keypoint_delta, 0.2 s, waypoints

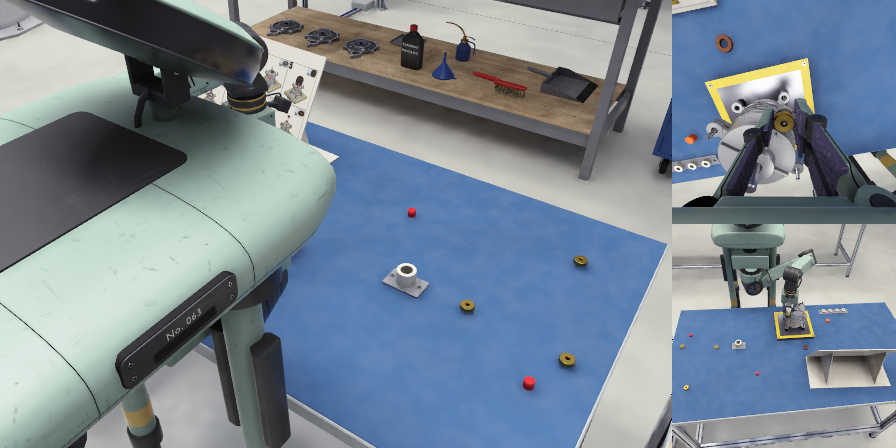R -148 632 958, 0 100 0, 67 0 -74, 24. Base. Camera 796, 0 61 79, 100 0 0

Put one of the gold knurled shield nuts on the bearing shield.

R500504500508500491492500509 B500500500
